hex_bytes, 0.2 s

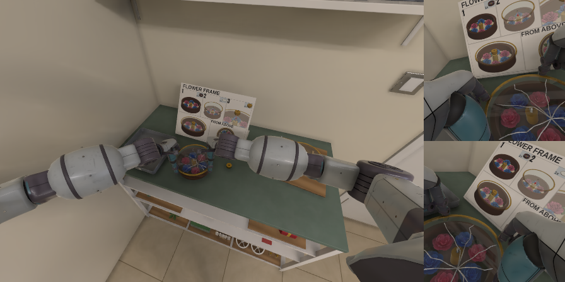R -13 672 504, -19 98 -1, -6 -1 100, 82, tips 21 -12 152, 21 127 154, 8 54 93. L -169 676 496, 23 97 2, 6 1 -100, 79, tips 17 9 153, 20 -127 153, 9 -54 87. Base. Head -9 48. Camera 732, 0 74 67, 100 0 0

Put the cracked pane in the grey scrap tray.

8107FD77E8008008006E680B81280480080080080080080081D8087897FE81481373A8018237FE8007DE7FC7F67FC7E4800800800800800
